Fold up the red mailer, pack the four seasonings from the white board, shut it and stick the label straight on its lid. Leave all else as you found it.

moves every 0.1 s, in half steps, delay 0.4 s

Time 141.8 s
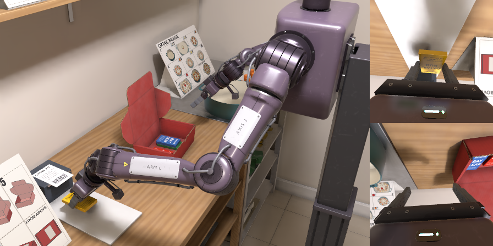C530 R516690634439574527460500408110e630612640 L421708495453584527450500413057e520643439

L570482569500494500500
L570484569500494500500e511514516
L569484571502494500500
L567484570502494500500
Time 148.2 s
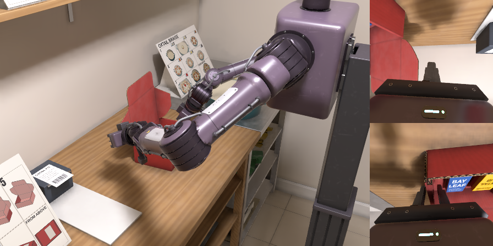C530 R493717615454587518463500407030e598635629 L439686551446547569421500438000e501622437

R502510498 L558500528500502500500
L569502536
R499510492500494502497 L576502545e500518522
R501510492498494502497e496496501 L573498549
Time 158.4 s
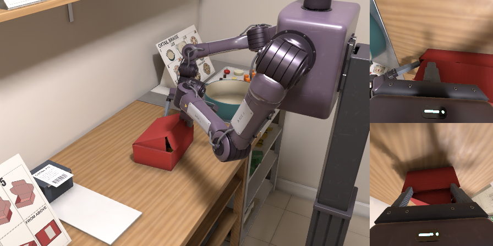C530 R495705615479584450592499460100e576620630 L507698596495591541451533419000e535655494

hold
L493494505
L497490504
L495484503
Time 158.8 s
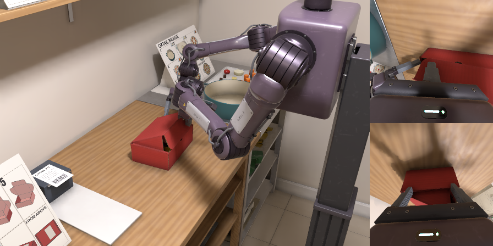C530 R495705616478584450591500459100e576620630 L506697596496591541451533420000e535655494

L493484505
L491484505
L491486505
L491492507
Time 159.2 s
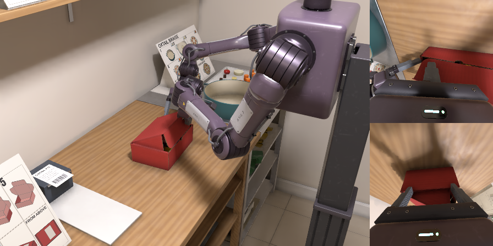C530 R495705616478584450591500459100e576620630 L506696596495591541451534419000e535655494

L489498506
L491498505
hold
hold
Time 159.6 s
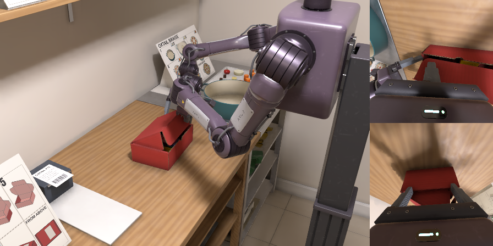C530 R495705616478584450591500459100e576620630 L504694597495591541451533420000e535654496

L500510500
L502522498502502500500
L503528496
L503528496
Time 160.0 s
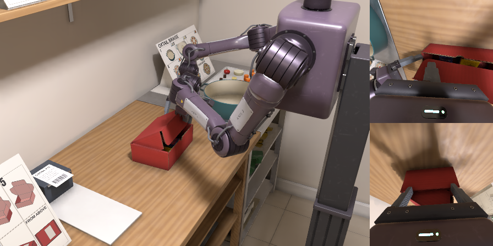C530 R495705616478584450591500459100e576620630 L503694597495591541451534420000e534654497

L503526496
L503520496
L500514498e487496496
L500508498
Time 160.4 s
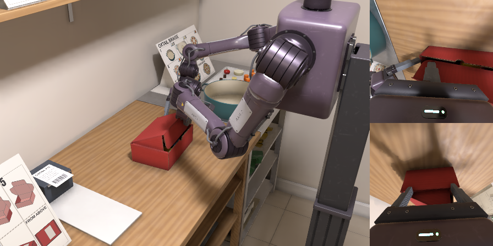C530 R495705616478584450591500459100e576620630 L504699597496591541450534420000e533655494

L514500492
L529494483500498502500
L533480475500500514500
L528466468502504527500
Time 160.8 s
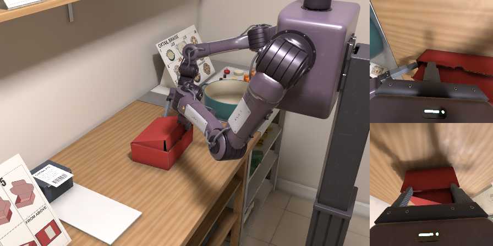C530 R495705616478584450591500459100e576620630 L506703597496591542450534420000e532655492

L507466469503506531500
L488472476503504531500
L477474480503504533500
L477474480503504533500
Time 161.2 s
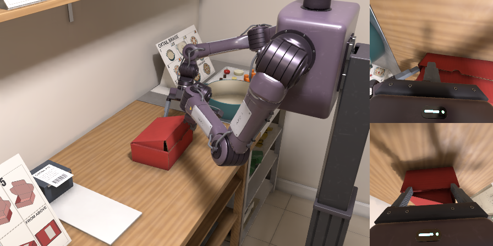C530 R495705616478584450591500459100e576620630 L512700593489590541447530420000e534657487

L479474478503504531500
L479474480503504531500
L476476484503504531500
L470478487503504529500
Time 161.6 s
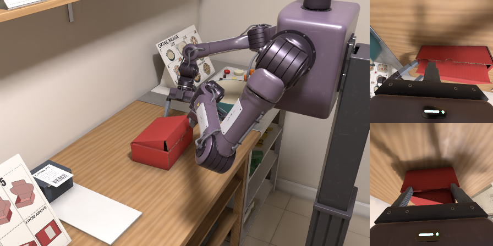C530 R495705616478584450591500459100e576620630 L509693587466583544438515423000e518651475

L449478503503502517500
L432486521501502506500
L441520523e498498514
L465552516e494492521
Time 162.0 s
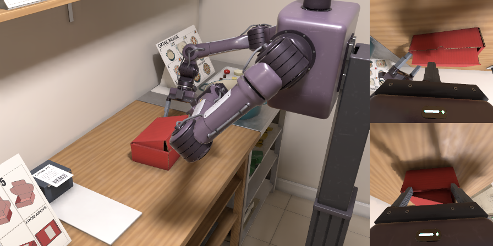C530 R495705616478584450591500459100e576620630 L504688584451574546434503425000e505641473

L487558504e497494518
L505550495e498498512
L510542491e501500508
L505534495e503502509
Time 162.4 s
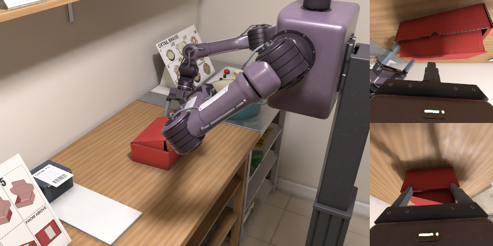C530 R495705616478584450591500459100e576620630 L491690587447571547433499426000e500636474

L503524496e503502507
L502508498
L502472498
L505444497
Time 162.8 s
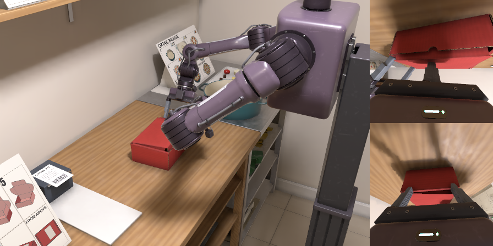C530 R495705616478584450591500459100e576620630 L492700587447571547433500426000e500635477

L501460494
L499486496
hold
hold
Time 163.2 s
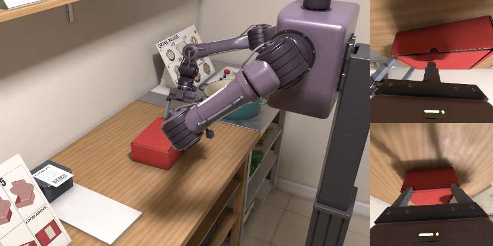C530 R495705616478584450591500460100e576620630 L492698587447571547433500426000e500635477

hold
hold
L502500500
hold
hold
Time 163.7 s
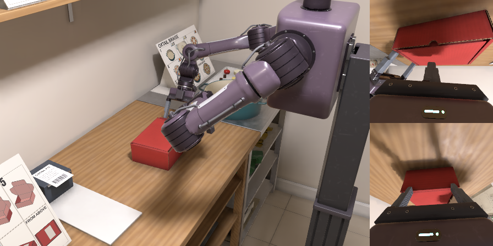C530 R495705616478584450591500460100e576620630 L492695587447571547433500426000e500635475

hold
R503470496508498499460 L506500452490498490530
R496430499511502498460e516470525 L512498407481498483500e535538423
R484428497506518503460 L515494387479500482500e550542419
R485458493499534506500 L515494387478500486500e566548432
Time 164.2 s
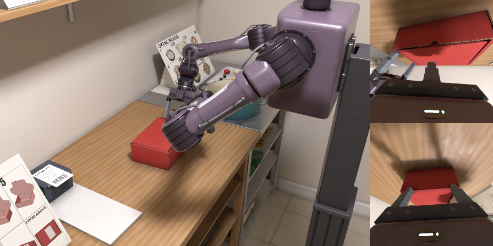C530 R495705616478584450591500460100e576620630 L492695587447571547433500426000e500635476

R485480495492546511460 L509498390477500490500e578550444
R482488499487552514460 L495498396479502492500e580544457
R482492501485554516460 L474500402478512500500e544518457
R479492503485552516460 L453502409478526510500e497478449
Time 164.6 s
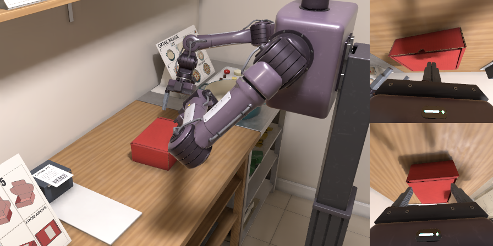C530 R493694616476586455589501455092e581616634 L495694572455581538433498425008e507641463

R480492501485552516460 L431504419479534517500e457440432
R480492497485548514460 L418506431483538519500e446416426
R490494498490530509472 L415506439486538524500
R498496498497510504500 L414504443489538531500
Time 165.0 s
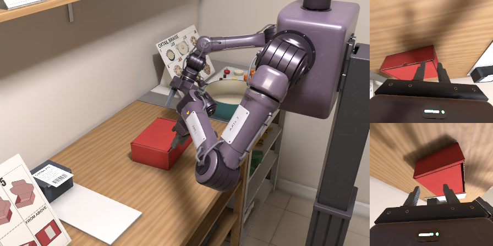C530 R489691615452579462565503424057e595622636 L494693549460588527430490430030e521649450

R502498500 L414500447490536535500
L412500447491534541500
L410500446494532548500
L408498444493530552500
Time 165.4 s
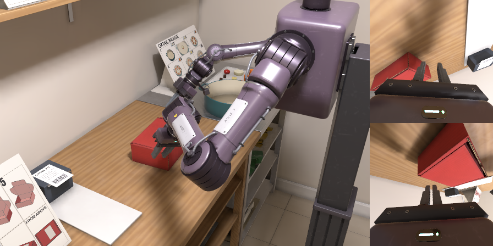C530 R485690616435571473537499407000e605627635 L477695533455585526416470455030e512632434

L410496444491528555500
L412496445490526559500
L412496447490522561500
L413500453488520561500
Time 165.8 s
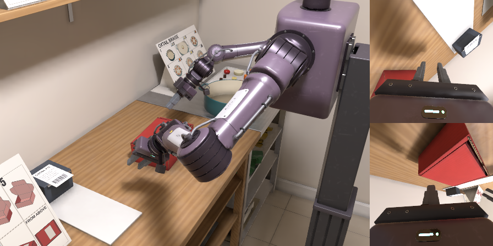C530 R485690616434571474536499407000e605627635 L454695519436568536424438483030e512616421

L414510469485518550500
L415522490488516534500
L414532514496510524500
L424536532505502517500
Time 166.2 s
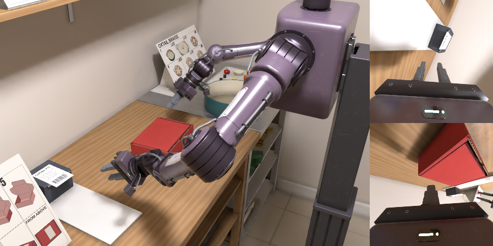C530 R485690616434571474536500407000e605627635 L436694508421544543452413500030e513617421

L457524525
L492508511
hold
L506500499
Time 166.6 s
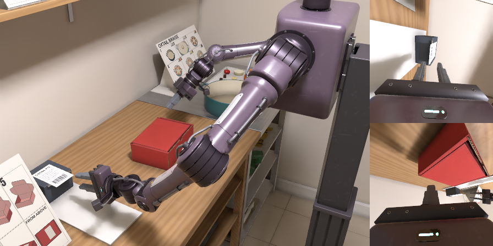C530 R485690616434571474537500407000e605627635 L416699504417523550480403512030e510628432

R502498498
hold
hold
R502500502 L501498504
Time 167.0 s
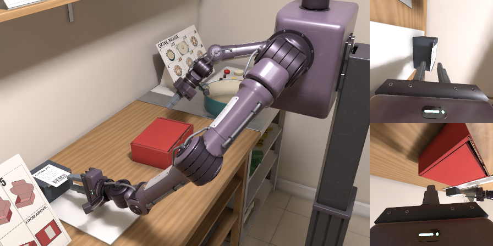C530 R485690616434571474537499407000e605627635 L410702508416519550483402510030e510634439

hold
L504496501
hold
hold
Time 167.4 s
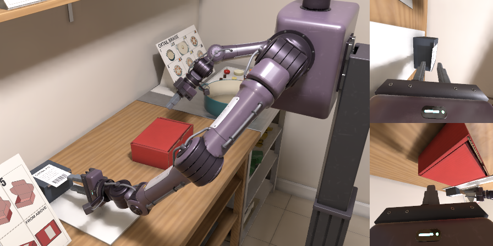C530 R485690616434571474537499407000e605627635 L410702508416520550483402510030e510634440

hold
L486500510
L470502519
R502500500 L465502525
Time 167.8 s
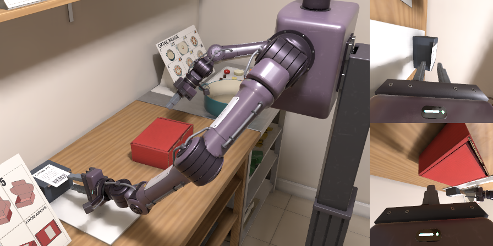C530 R485690616434571474537500407000e605627635 L410702508416520550483402510030e510634440

L470504521
L484500511
hold
L503496496
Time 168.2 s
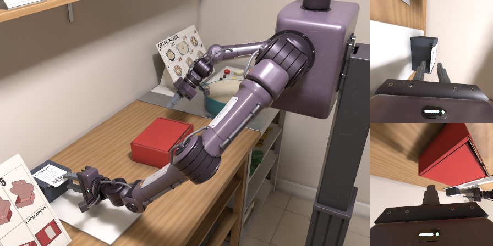C530 R485690616434571474536500407000e605627635 L404703511416519550483402510030e508636446

L502498498500500502470
hold
hold
R502498500
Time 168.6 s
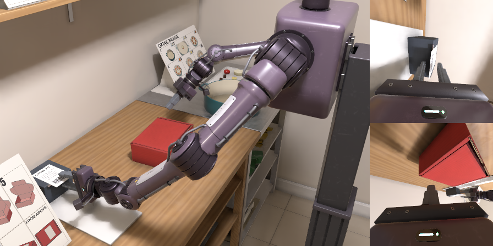C530 R485690616434571474537499407000e605627635 L402703513416520550483402510030e507637449

hold
hold
hold
L504504499500500498500
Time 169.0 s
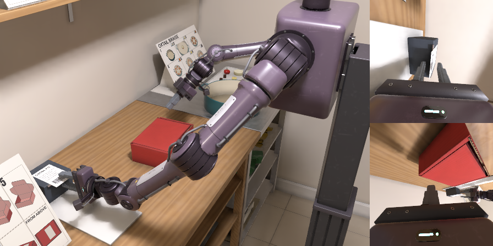C530 R485690616434571474537499407000e605627635 L402703513416519550484402510025e507637449

L507504497
L525498486502500502500
L547488472503500505500e509490459
L566464458503500505500
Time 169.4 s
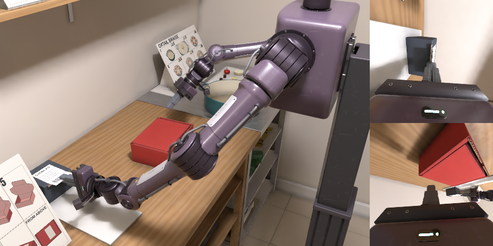C530 R485690616434571474536500407000e605627635 L402702513415518550485402509000e507637449

L570444459
L575446488500500502500
L577454523
L576470553502498502500
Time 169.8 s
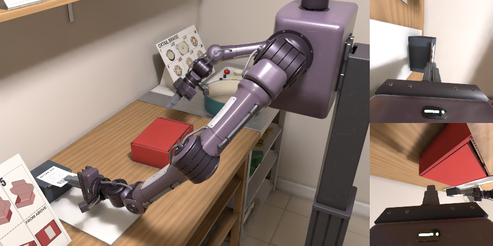C530 R485690616434571474537499407000e605627635 L410699508415515550487401507000e509634439

L573484571502496502500
L572492579500496500500
L570492579e500532536
L568494576500498500500
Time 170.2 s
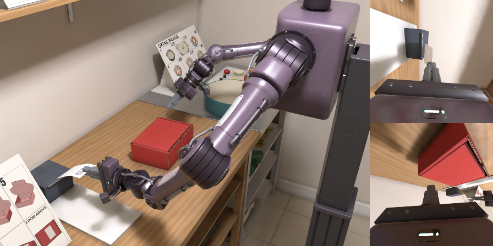C530 R485690616434571474537500407000e605627635 L424690509415514550488401507000e512627429

L568494576502496500500
L570498577502496500500
L568496576500496502500
L566496576e515542565
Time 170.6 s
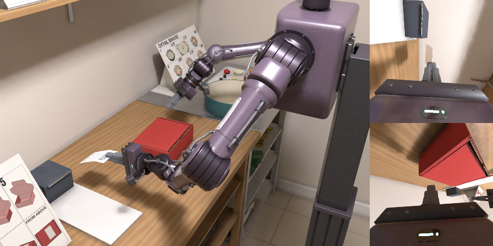C530 R485690616434571474537499407000e605627635 L440688527413514548488401507000e513633434

L566496576500498500500e517540570
L566494576500496500500e526540575
L568496576500496500500e533538581
L570496579500496500500e541536582
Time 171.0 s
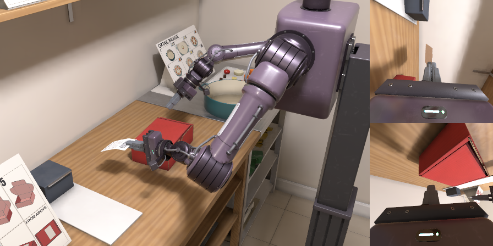C530 R485690616434571474537499407000e605627635 L456687547412514545488401507000e517645449

L570496579e561538581
L568494576502496500500e582536577
L565498572502496500500e591528576
L553514570e573512581
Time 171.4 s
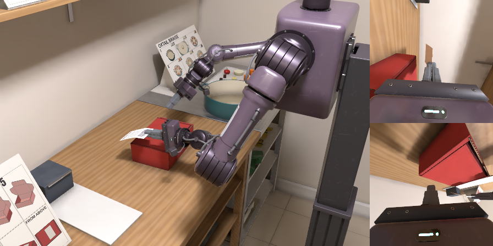C530 R485690616434571474537500407000e605627635 L469687563411514543488401507000e522652461

L536526561500498500500
L518518536
hold
L499500496
